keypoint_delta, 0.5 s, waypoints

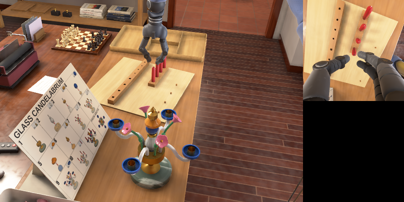R 31 709 1295, -1 100 0, 99 1 -15, 20, tips 0 -22 177, 15 20 178, -15 21 178. Base. Camera 861, 2 59 80, 100 -3 0

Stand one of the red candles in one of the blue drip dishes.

R500557499496499501505499500t500500501i500500500m500500500 B500500500
